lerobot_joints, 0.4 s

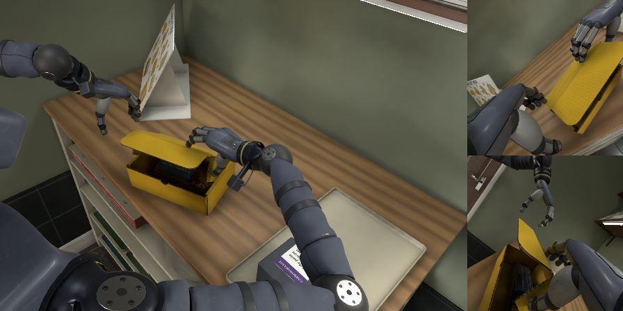R joints 71 56 -69 102 134 -41 -57, 527 -91 1036, 13 58 -81, 17 79 59, 81, tips 15 -1 125, 21 95 125, 4 95 125, -13 90 122, -28 92 108. L joints 126 48 -105 120 88 -65 54, 484 121 1100, 1 0 -100, -93 38 -1, 72, tips 15 -3 125, 21 -89 125, 4 -91 125, -12 -91 122, -28 -107 101. Torso joints 653. Base. Camera -72 -450 1653, 69 31 -66, 44 -90 3
{"right_j1.pos": 71.1, "right_j2.pos": 55.9, "right_j3.pos": -68.8, "right_j4.pos": 102.3, "right_j5.pos": 134.4, "right_j6.pos": -41.2, "right_j7.pos": -56.7, "right_grip.pos": 84, "right_thumb_x.pos": 14.7, "right_thumb_y.pos": -0.7, "right_thumb_z.pos": 124.7, "right_index_x.pos": 21.0, "right_index_y.pos": 94.5, "right_index_z.pos": 125.0, "right_middle_x.pos": 3.9, "right_middle_y.pos": 95.2, "right_middle_z.pos": 125.5, "right_ring_x.pos": -12.6, "right_ring_y.pos": 89.8, "right_ring_z.pos": 121.6, "right_little_x.pos": -27.8, "right_little_y.pos": 91.8, "right_little_z.pos": 108.3, "left_j1.pos": 126.0, "left_j2.pos": 48.0, "left_j3.pos": -104.5, "left_j4.pos": 120.2, "left_j5.pos": 87.5, "left_j6.pos": -65.1, "left_j7.pos": 53.6, "left_grip.pos": 75, "left_thumb_x.pos": 15.5, "left_thumb_y.pos": -3.4, "left_thumb_z.pos": 124.7, "left_index_x.pos": 20.6, "left_index_y.pos": -89.5, "left_index_z.pos": 125.5, "left_middle_x.pos": 4.2, "left_middle_y.pos": -90.8, "left_middle_z.pos": 125.2, "left_ring_x.pos": -12.0, "left_ring_y.pos": -91.4, "left_ring_z.pos": 121.8, "left_little_x.pos": -27.9, "left_little_y.pos": -106.9, "left_little_z.pos": 100.6, "t1.pos": 653.5, "forward.pos": 0.0, "left.pos": 0.0, "turn_left.pos": 0.0}

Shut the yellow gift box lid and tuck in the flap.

{"right_j1.pos": 71.1, "right_j2.pos": 55.8, "right_j3.pos": -68.8, "right_j4.pos": 102.2, "right_j5.pos": 134.4, "right_j6.pos": -41.2, "right_j7.pos": -56.7, "right_grip.pos": 82, "right_thumb_x.pos": 14.9, "right_thumb_y.pos": -0.3, "right_thumb_z.pos": 124.8, "right_index_x.pos": 20.6, "right_index_y.pos": 92.4, "right_index_z.pos": 125.5, "right_middle_x.pos": 3.8, "right_middle_y.pos": 95.1, "right_middle_z.pos": 125.5, "right_ring_x.pos": -12.7, "right_ring_y.pos": 89.6, "right_ring_z.pos": 121.6, "right_little_x.pos": -27.3, "right_little_y.pos": 92.8, "right_little_z.pos": 108.5, "left_j1.pos": 126.2, "left_j2.pos": 33.8, "left_j3.pos": -103.9, "left_j4.pos": 112.2, "left_j5.pos": 91.4, "left_j6.pos": -73.3, "left_j7.pos": 69.1, "left_grip.pos": 66, "left_thumb_x.pos": 14.5, "left_thumb_y.pos": -6.6, "left_thumb_z.pos": 124.6, "left_index_x.pos": 20.5, "left_index_y.pos": -86.7, "left_index_z.pos": 125.5, "left_middle_x.pos": 4.2, "left_middle_y.pos": -87.3, "left_middle_z.pos": 125.2, "left_ring_x.pos": -13.0, "left_ring_y.pos": -87.4, "left_ring_z.pos": 121.8, "left_little_x.pos": -27.9, "left_little_y.pos": -102.7, "left_little_z.pos": 103.7, "t1.pos": 653.5, "forward.pos": 0.1, "left.pos": 0.0, "turn_left.pos": 0.0}
